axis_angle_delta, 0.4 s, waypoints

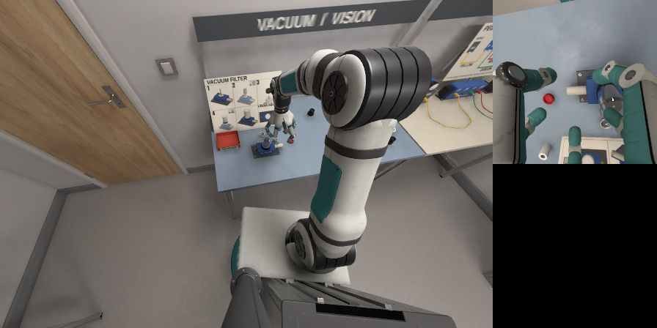R 538 63 162, -9 -17 -98, 71 68 -18, 80, tips 0 -48 146, 45 -15 146, 28 39 146, -28 39 146, -45 -15 146. Camera 9 193 785, 50 4 -87, 8 -100 0

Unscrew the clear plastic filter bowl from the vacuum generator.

position: 1.9 5.2 -0.6; rotation: 0.57 -0.37 -0.73 15.5; gripper: 8.0; thumb: 0.0 0.1 0.1; index: 0.0 0.0 0.0; middle: 0.0 0.0 0.0; ring: 0.0 0.0 0.0; little: 0.0 0.0 0.0
